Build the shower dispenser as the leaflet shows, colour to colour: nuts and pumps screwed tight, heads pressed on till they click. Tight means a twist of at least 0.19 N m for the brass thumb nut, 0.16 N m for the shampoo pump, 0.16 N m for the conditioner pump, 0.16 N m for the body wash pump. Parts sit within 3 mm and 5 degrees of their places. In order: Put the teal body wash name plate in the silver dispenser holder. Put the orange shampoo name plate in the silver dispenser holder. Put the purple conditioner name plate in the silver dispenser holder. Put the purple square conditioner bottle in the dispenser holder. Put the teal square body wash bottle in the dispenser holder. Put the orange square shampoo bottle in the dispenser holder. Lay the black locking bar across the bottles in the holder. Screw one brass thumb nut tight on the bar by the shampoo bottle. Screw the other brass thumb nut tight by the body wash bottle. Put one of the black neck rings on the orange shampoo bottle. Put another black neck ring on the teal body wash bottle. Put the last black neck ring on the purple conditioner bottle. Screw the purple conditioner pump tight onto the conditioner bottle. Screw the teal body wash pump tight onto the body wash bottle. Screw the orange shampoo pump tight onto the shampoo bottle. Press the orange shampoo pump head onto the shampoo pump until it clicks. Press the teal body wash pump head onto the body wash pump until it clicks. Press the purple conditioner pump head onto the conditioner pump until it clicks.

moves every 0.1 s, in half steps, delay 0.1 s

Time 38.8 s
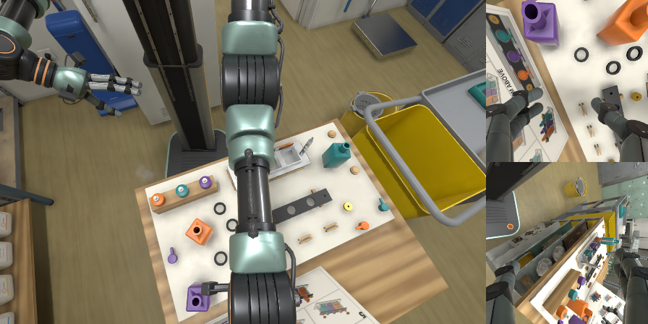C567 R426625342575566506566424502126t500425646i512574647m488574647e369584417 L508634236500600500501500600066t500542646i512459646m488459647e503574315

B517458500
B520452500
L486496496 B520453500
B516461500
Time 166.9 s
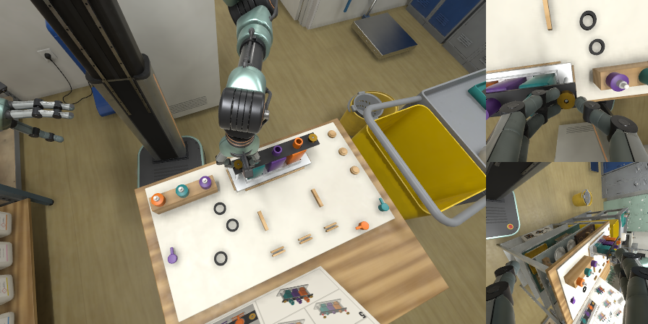C567 R391625323574565517565424511126t500425646i512574647m488574647e326584389 L503637305500600500400500499018t500518646i512482647m488484647e509584384

L498498501500620500500i500510496m500507497
L500498503498618501500
L500498503498618501500t500488495m500508497
L501498502500620500500t500489496
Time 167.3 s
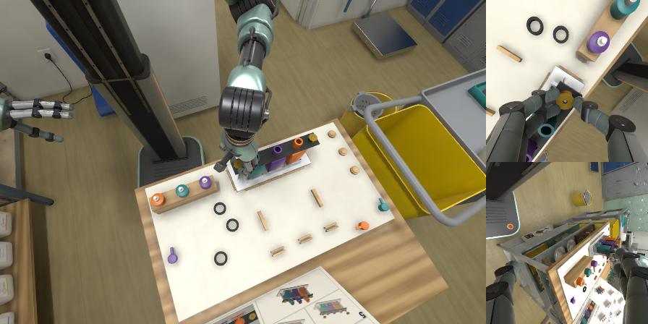C567 R391625322574565517565424511126t500425646i512574647m488574647e326584389 L503637305499600500435500576016t500516646i512482647m488484646e510583384

L500498500500618500500
L500498500500618500500
L500498500500620500500
L500498500500620500500
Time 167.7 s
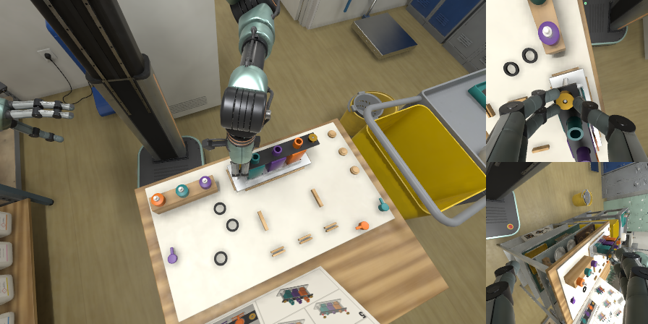C567 R391625322574565517565424511126t500425646i512574647m488574647e326584389 L503637305500600500517500598016t500517646i512482647m488484646e510583384

L498498501500616500500
L498498501500616500500
L497498500500618500500
L497498500500614500500
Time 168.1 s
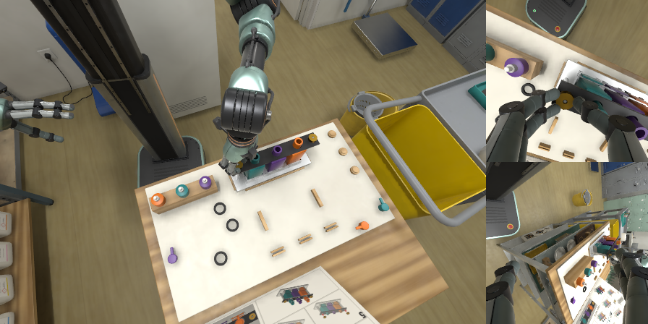C567 R391625322574565517565424510126t500425646i512574647m488574647e326584389 L504637305500600501586500551016t500517646i512482647m488484646e510583384

L497498500500612500500
L498498501500614500500
L497498503500612500500
L497498503500612500500
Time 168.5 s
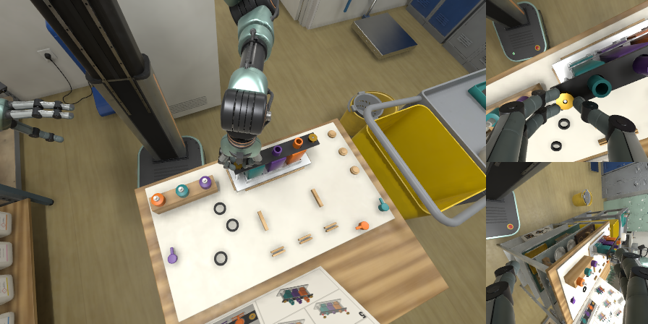C567 R391625322574565517565424510126t500425646i512574647m488574647e326584389 L504637304500600500598500481016t500517646i512482647m488484646e509583383

L497498503500614500500
L497498503500616500500
L497498503500616500500
L497500503500616500500
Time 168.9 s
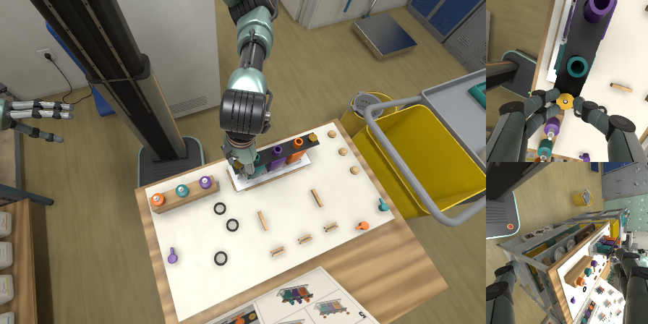C567 R390625322574565517565424510126t500425646i512574647m488574647e326584389 L503637304500600500541500409016t500517646i512482647m488484646e509584383

L497500503500582500500
L500498503500536500500
L500498503
hold
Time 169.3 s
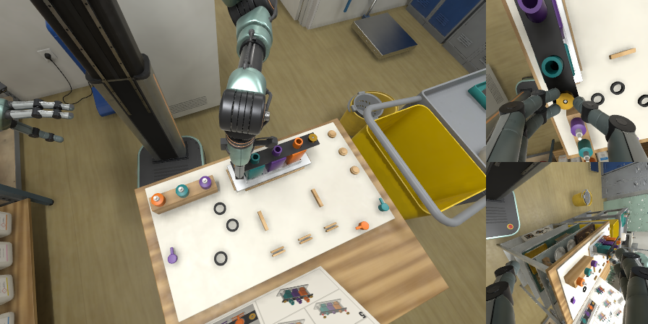C567 R390625322574565517565424511126t500425646i512574647m488574647e326584389 L503637304500600500504500400016t500517646i512483647m488484646e509584383

Lt500490496i500509497m500507498
Lt500495498i500504499m500503499
Lt500501500i500499500m500499500
Lt500502500i500498500m500498500
L500498503502498499500t500502500i500497500m500497500
L500496503500466500500t500503500i500496500m500496500
L500494500500422500500i500498500m500497500
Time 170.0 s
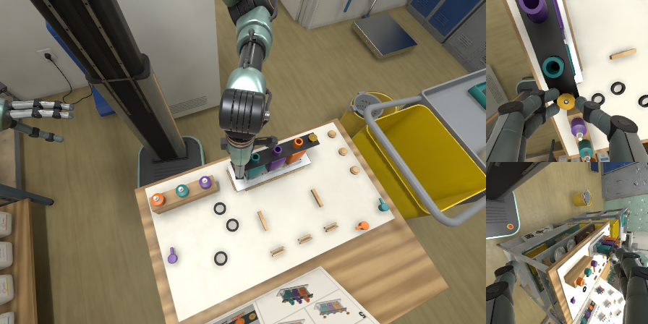C567 R390625322574565517565424511126t500425646i512574647m488574647e326584389 L503637304500600500505500400021t500520646i512481647m488482646e508584383

L500492500500398500500
L500492500500390500500t500502500
L500494503500386500500m500499500
L500498503500386500500t500501499
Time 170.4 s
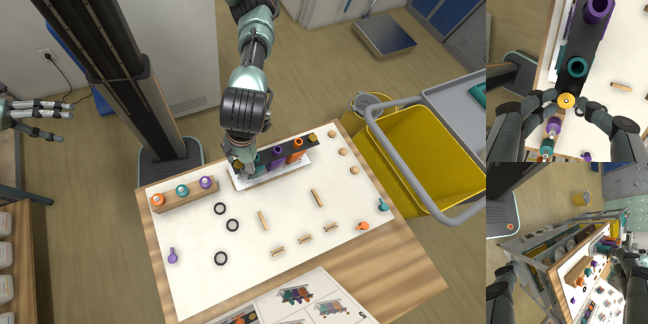C567 R391625322574565517565424511126t500425646i512574647m488574647e326584389 L504636305500600500575500433026t500522646i512479647m488479646e510583383

L500498503500386500500
L500498503500384500500
L498498501500382500500
L497500503500384500500
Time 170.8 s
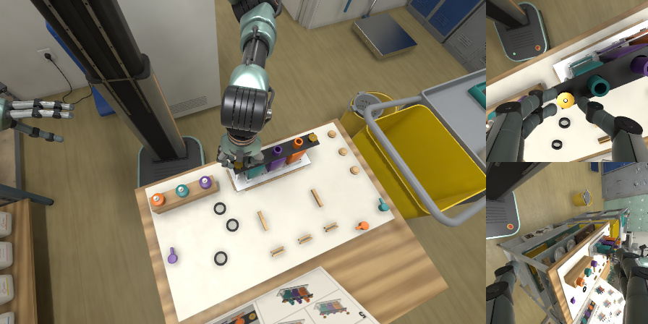C567 R390625322574565517565424511126t500425646i512574647m488574647e326584389 L504636305500600500600500502027t500523645i512479647m488479646e511582384

L497500503500384500500
L497498503500384500500
L497498503500382500500
L497498503500384500500
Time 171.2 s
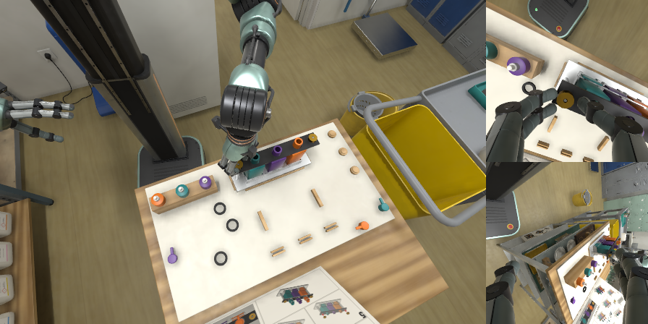C567 R390625322574565517565424511126t500425646i512574647m488574647e326584389 L503636305500600500554500584027t500523645i512479647m488479646e511582384

L497498500500384500500
L497498500500384500500
L497498500500382500500
L497498500500384500500
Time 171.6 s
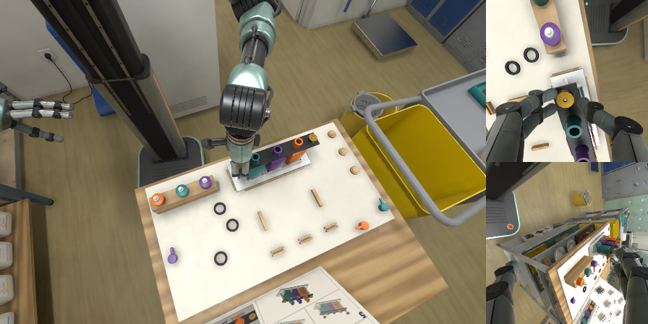C567 R390625322574565517565424511126t500425646i512574647m488574647e326584389 L503636305500600500471500596027t500523645i512479647m488479646e511582384

L497498500500384500500
L497498500500384500500
L497500500500382500500
L499502498500384500500
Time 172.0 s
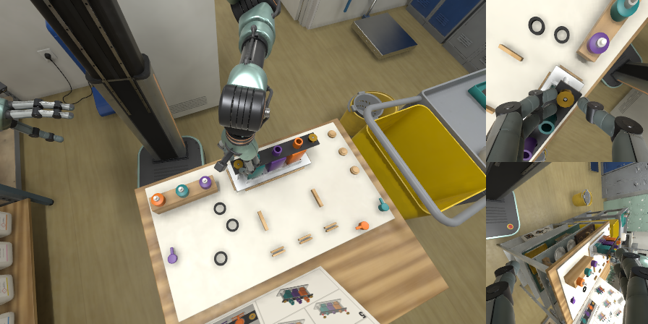C567 R390625322574565517565424511126t500425646i512574647m488574647e326584389 L503636305500600500409500541027t500523645i512479647m488479646e510583384

L499502498500382500500
L499504498500384500500
L500504500500410500500
L500502500500454500500
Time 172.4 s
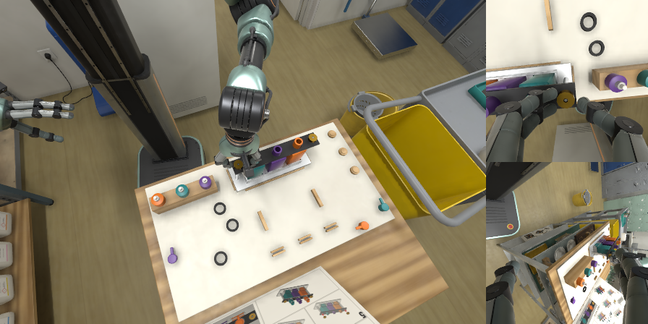C567 R390625322574565517565424511126t500425646i512574647m488574647e326584389 L503636305500600500406500467027t500523645i512479647m488479646e509583384

L498498501502486499500
hold
hold
hold
